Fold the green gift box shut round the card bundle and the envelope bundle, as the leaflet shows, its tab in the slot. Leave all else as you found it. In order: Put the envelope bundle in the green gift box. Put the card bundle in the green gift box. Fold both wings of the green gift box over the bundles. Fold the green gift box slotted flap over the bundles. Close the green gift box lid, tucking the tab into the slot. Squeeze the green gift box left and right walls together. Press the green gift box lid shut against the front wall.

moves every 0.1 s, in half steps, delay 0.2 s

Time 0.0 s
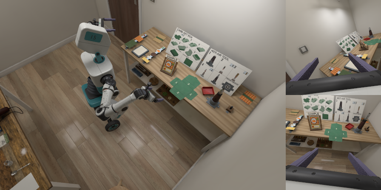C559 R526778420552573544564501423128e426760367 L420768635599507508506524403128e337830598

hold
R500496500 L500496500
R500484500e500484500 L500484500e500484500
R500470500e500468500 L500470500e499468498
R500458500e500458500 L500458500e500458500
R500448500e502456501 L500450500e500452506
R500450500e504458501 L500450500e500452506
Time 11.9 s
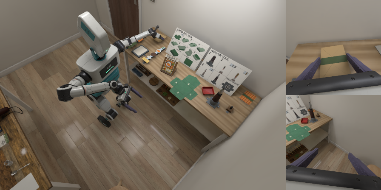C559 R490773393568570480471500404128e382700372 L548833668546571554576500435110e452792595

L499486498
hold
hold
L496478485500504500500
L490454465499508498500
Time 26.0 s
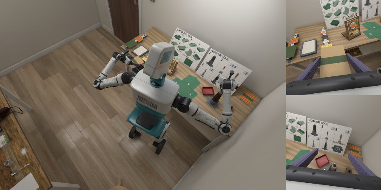C559 R671764442545566560580500440128e638765344 L479804534559570539555501416110e399787450

R594514449501516498500 L579522463499536498500
R596524456501516498500 L582520460499536498500
R594534465499512498500 L584520458500536500500
R592548478499510498500 L585518455500536500500e505436577
R585552491501510498500 L581516454499534498500e511414584
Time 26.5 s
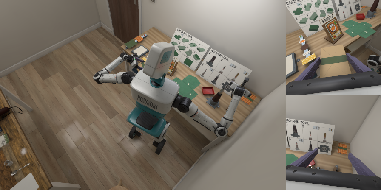C559 R697768428553565554571500429128e635775344 L502811523569570516523501403110e399781463

R562542497501508498500 L559512465499526498500
R538528502 L530506481500514500500e513482532
R526522505 L523504485499510498500e525586501
R524520506500502500500 L531504483499512498500e536606502
R524522506 L532506482500512500500e535564513
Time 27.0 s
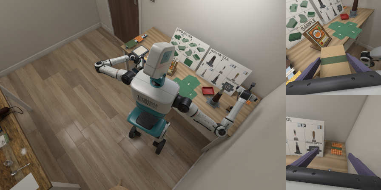C559 R714779427557565551567500426128e635776344 L518814514571571500499501400110e402765481

R529526506502502499500 L534506480501514502500
R542546515 L552508464500522500500
R553566526499502498500 L573512450500530500500
R556572530 L577512449500532500500
R551566527502502499500 L572510453500530500500
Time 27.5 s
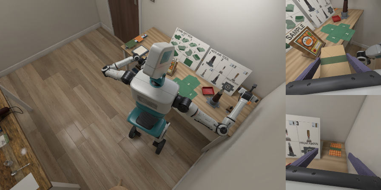C559 R723789430557565550566500425128e636774345 L530817507570570487482500402110e413785486

R548562524 L568510454500528500500
R548562524 L568512454500528500500
R549566528 L572512455500530500500
R553572533499502498500 L580514452500530500500
R555574534 L586516453500528500500
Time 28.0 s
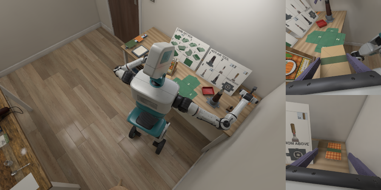C559 R737808437558565550565500424128e641771353 L550820493563571467454500411110e437798496

R546564531 L590516458502524499500
R534546524 L591518462501520498500e606510501
R516524512 L595518467499516498500e604506493
R504506505 L596520473500514500500e604498491
L597520475502512499500
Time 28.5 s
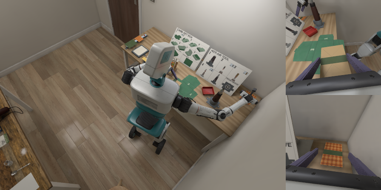C559 R749824444559565549564500423128e643781375 L575825481552571452433500426110e467802500

L593520478501508498500
L579516484499506498500
L557512490499504498500
L530506496
R500500500
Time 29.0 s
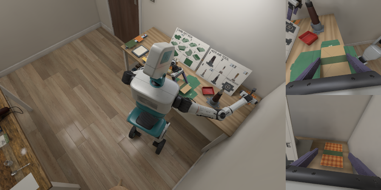C559 R749824445559564549564500423128e643781377 L599830475546571447425499434110e494799497

hold
R500500500 L499500502500500500500
hold
L500504500
L501518504
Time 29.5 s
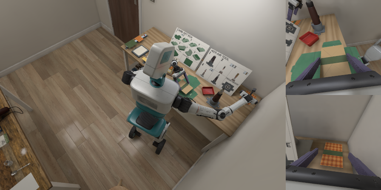C559 R749824445559564549564500423128e643781377 L601831475547571447425500434110e497798496

L502532508
L502530508
L501522504501500502518
L498512501
hold
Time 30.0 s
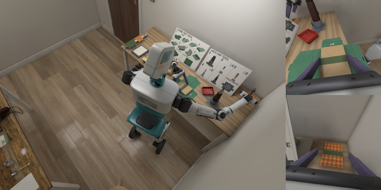C559 R749824445559564549564500423128e643781377 L602837476547571447425500434110e498799495

hold
hold
hold
L495486505505500503500
L491472513510500507500
L483478521516500514500
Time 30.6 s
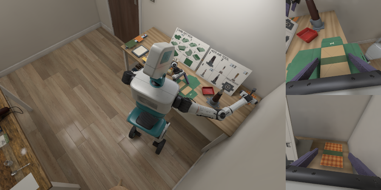C559 R749824445559564549564500423128e643781377 L601837476546571447425499434128e498799494

L475490528522500521500
L472494533525500522500
L472494533525502522500
L470494533525502524500
L470492533527500523500e521468507
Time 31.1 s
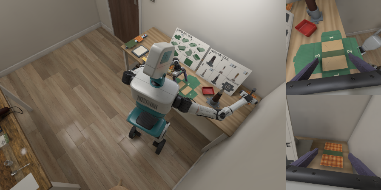C559 R749824445559564549564500423128e643781377 L595833483533587462425500434128e499791500

L470492533527500521500
L470492533525500522500
L471492535525500524500
L472492533525500524500
L477490527522500519500
